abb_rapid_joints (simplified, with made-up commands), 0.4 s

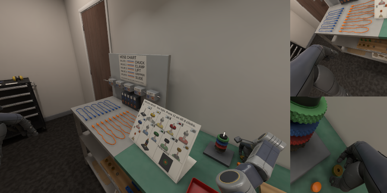R joints 26 67 53 43 -26 -64 -38, 580 -616 18, 0 0 -100, 90 -44 0, 23, tips 15 21 124, 15 73 125, 7 44 74, -10 41 65, -22 40 58. L joints 64 89 -32 100 76 -115 24, 429 341 332, 0 0 -100, -100 0 0, 96, tips 15 12 123, 21 -106 124, 4 -106 125, -13 -107 122, -28 -104 102. Torso joints 545. Base. Camera 126 -9 595, 93 -9 -37, -9 -100 0
T_ROB_R: MoveAbsJ [26.3,67.0,53.3,42.8,-26.1,-64.4,-37.6], v10, fine, tool0;
T_ROB_R: g_MoveTo 22.8;
T_ROB_R: Set_thumb [15.2,20.5,124.0];
T_ROB_R: Set_index [15.0,73.0,125.2];
T_ROB_R: Set_middle [6.5,43.7,73.8];
T_ROB_R: Set_ring [-10.1,41.2,64.7];
T_ROB_R: Set_little [-21.8,39.6,58.5];
T_ROB_L: MoveAbsJ [63.9,88.5,-31.9,100.2,76.4,-115.4,24.2], v10, fine, tool0;
T_ROB_L: g_MoveTo 96.0;
T_ROB_L: Set_thumb [15.0,12.0,123.1];
T_ROB_L: Set_index [21.1,-105.7,124.2];
T_ROB_L: Set_middle [4.0,-106.2,125.3];
T_ROB_L: Set_ring [-12.5,-106.9,121.5];
T_ROB_L: Set_little [-28.2,-104.4,102.2];
Set_torso [545.0];
Set_base [0.0,0.0,0.0];

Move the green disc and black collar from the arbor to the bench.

T_ROB_R: MoveAbsJ [25.7,68.9,52.5,44.4,-27.1,-67.7,-36.0], v80, fine, tool0;
T_ROB_R: g_MoveTo 23.3;
T_ROB_R: Set_thumb [14.5,19.9,124.1];
T_ROB_R: Set_index [15.0,72.7,125.1];
T_ROB_R: Set_middle [6.5,43.7,74.2];
T_ROB_R: Set_ring [-10.1,40.0,65.3];
T_ROB_R: Set_little [-20.8,39.8,59.3];
